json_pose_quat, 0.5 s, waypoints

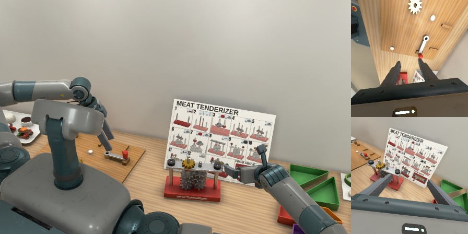R 608 -273 228, 65 53 -54, 63 -78 0, 128. L 536 268 166, 18 -30 -94, 86 52 0, 62. Base. Camera -460 -565 1169, 73 39 -57, 49 -87 2
{"right": {"position": [0.608, -0.273, 0.228], "rotation": [0.160, -0.828, -0.294, -0.450], "gripper": 0.128}, "left": {"position": [0.536, 0.268, 0.166], "rotation": [0.152, 0.484, 0.857, -0.087], "gripper": 0.062}, "base": [0.000, 0.000, 0.000]}

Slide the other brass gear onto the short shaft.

{"left": {"position": [0.500, 0.423, 0.087], "rotation": [0.148, 0.510, 0.843, -0.091]}}
